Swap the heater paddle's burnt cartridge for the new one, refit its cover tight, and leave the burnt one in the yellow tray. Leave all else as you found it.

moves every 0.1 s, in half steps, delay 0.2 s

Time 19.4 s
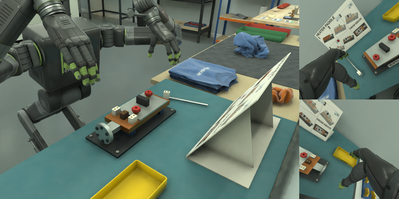C530 R453558386500600500576500435096t515488623i521606624m504606625r487607622l472604602e383565379 L509581473500600500424500565096t515512623i521394624m504394625r487393622l472396602e525576544

hold
hold
hold
hold
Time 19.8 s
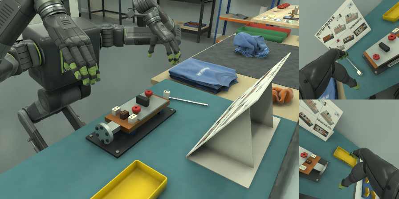C530 R454559385500600501576501435096t515488623i521606624m504606625r487607622l472604602e384565379 L510581472500600500424500565096t515512623i521394624m504394625r487393622l472396602e525577544

hold
hold
hold
Ri499500500m500492500r500498500
Ri497500500m500470494r500475500l501490505
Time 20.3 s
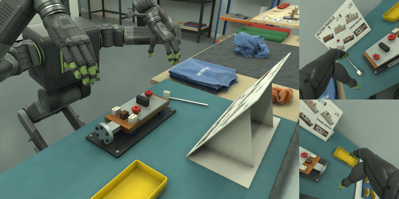C530 R454558385500600500576501435096t515488623i521606624m504606625r487607622l472604602e384565379 L510581472500600500424500565096t515512623i521394624m504394625r487393622l472396602e525577544

Ri495500500m501447474r501445484l504460505
Ri495500500m502448453r502440459l507438484
Rm502468456r503460446l506447457
Rr501486460l503474455
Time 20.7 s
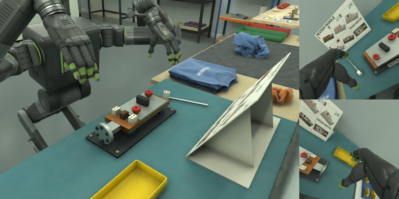C530 R454558385500600500576501435081t515488623i517605624m505563611r488566616l474579610e384565379 L510581472500600500424500565096t515512623i521394624m504394625r487393622l472396602e525577544

Rm501499492r501498483l500496472
Rm500500498r500500495l500500493
Rl501500498
Rl501500498
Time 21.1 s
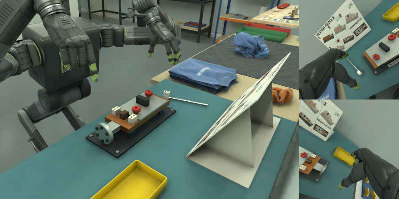C530 R454558385500600500576501435072t515488623i515605624m506544575r490540567l478539562e384565379 L510581472500600500424500565096t515512623i521394624m504394625r487393622l472396602e525577544

Lm500502500
Li498500500m500519499r500511501l500502501
Li496500500m500544485r500542494l502524507
Li495500500m502556462r502564467l506554496
Lm502543456r503553448l507562468
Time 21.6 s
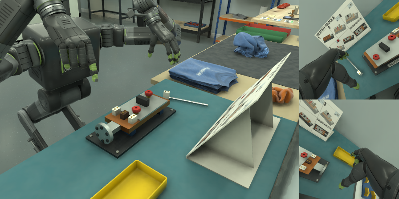C530 R454558385500600500576501435072t515488623i515605624m506544575r490540566l479538560e384565379 L510581472500600500424500565087t515512623i518395624m504426618r487421621l473409608e525577544

Li498500500m502519468r502525453l504539454
Lm501505486r501504475l501512464
Lm500501493l501500483
Lm500500495r500499497l501500495
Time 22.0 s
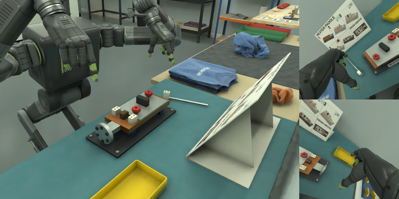C530 R454558385500600500576501435072t515488623i515605624m506544575r490540566l479538560e384565379 L510581472500600500424500565072t515512623i516395624m506456579r490460568l478461564e525577544

Ll501500497
Lr500500499l500500498
hold
R500498503
R502500506503500498500
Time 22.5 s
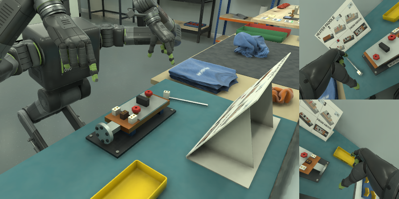C530 R454558385500600500576501435072t515488623i515605624m506544575r490540566l479538560e384565379 L510581472500600500424500565072t515512623i516395624m506456574r490460566l479461560e525577544

R508504511508500494500
R513506518511500492500e496508498
R517510525518500490500e493508497
R521512530524500488500e493510497
R524512537530500487500e496512498
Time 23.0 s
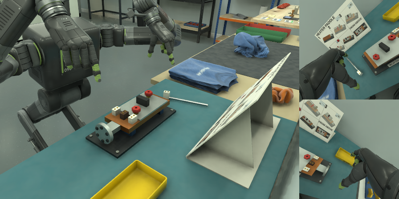C530 R456560388504600507576501435072t515488623i515605624m506544575r490540566l479538560e383566379 L510581472500600500424500565072t515512623i516395624m506456574r490460566l479461560e525577544

R526512545537502484500e496514498
R528512554545504484500e495522496
R528510561550504485500e495524496
R526504565559506486500e491520497
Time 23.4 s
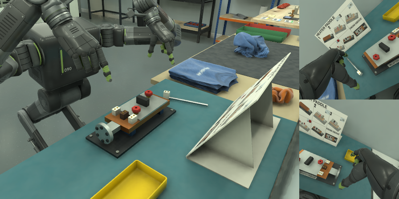C530 R462563397514594530576509436072t515488623i515605624m506544575r490540566l479538560e382569378 L510581472500600500424500565072t515512623i516395624m506456574r490460566l479461560e525577544

R524498569567510487500e488524496
R520490574576512491500e486522498
R517482573584512495500e486526498
R514470569590514500500e486528498
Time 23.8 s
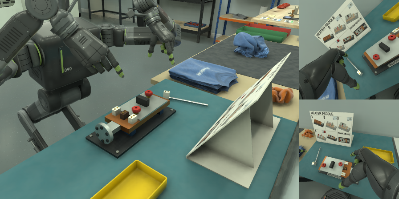C530 R468563412525571566574530440072t515488623i515605624m506544575r490540566l479538560e380574378 L510581472500600500424500565072t515512623i516395624m506456574r490460566l479461560e525577544

R511464561599516509500e486530498
R508454553606516516500e484530499
R506446537614516523500e483530500
R505438521621516530500e483532500
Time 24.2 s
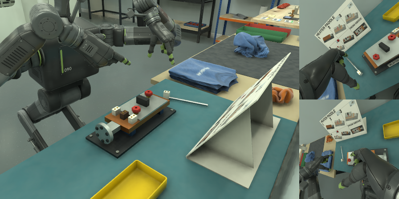C530 R472555427533516593567566465072t515488623i515605624m506544575r490540566l479538560e377580377 L510581472500600500424500565072t515512623i516395624m506456574r490460566l479461560e525577544

R508436501628512537500e481530501
R513436481636510544500e484528501
R519440460638506548500e484526501
R522452444637502546500e487524502
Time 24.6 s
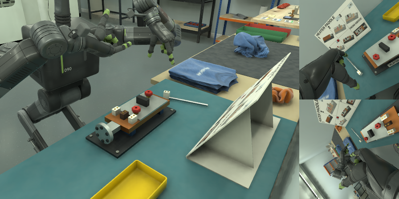C530 R474540430548448571547583529072t515488623i515605624m506544575r490540566l479538560e373585377 L510581472500600500424500565072t515512623i516395624m506456574r490460566l479461560e525577544

R528466432630502543500e490518502
R532482424625502542500e494514502
R537502423619504541500e501512502
R539522426612506541500
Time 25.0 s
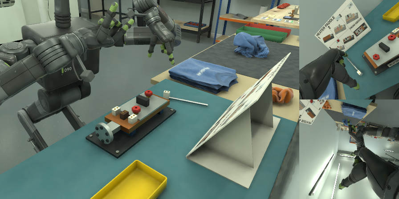C530 R480530415572430504527533590072t515488623i515605624m506544575r490540566l479538560e370588378 L510581472500600500424500565072t515512623i516395624m506456574r490460566l479461560e525577544

R542542434604510544500
R538560446595510546500e510496500
R531574461590512549500e512496499
R526588474584512554500e514494500
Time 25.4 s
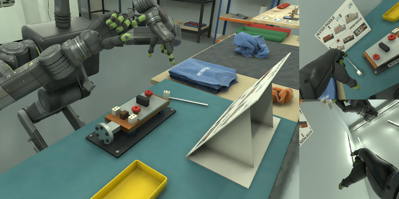C530 R490537397587473458532467589072t515488623i515605624m506544575r490540566l479538560e371588378 L510581472500600500424500565072t515512623i516395624m506456574r490460566l479461560e525577544

R515592487578514555500e516488499
R503590500569514554500
R491584511564514553500
R481570515558516552500
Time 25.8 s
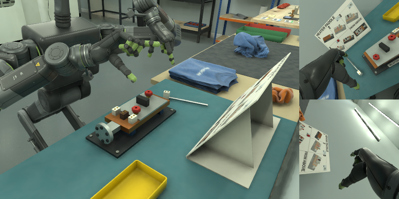C530 R494561392578541454562439550072t515488623i515605624m506544575r490540566l479538560e374587378 L510581472500600500424500565072t515512623i516395624m506456574r490460566l479461560e525577544

R474556518554518550500
R468542520548520544500
R463530521543522541500e516468501
R460520520536522538500e516464501
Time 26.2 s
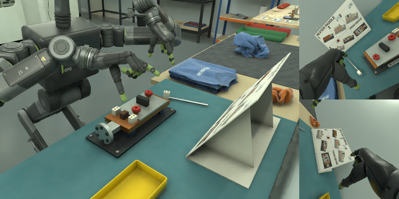C530 R489576396551581471586452518072t515488623i515605624m506544575r490540566l479538560e378582377 L510581472500600500424500565072t515512623i516395624m506456574r490460566l479461560e525577544

R458510517532522536500e516468501
R460506516527524532500e516474501
R463496514522522528500e514472502
R463494514520522525500e512472504
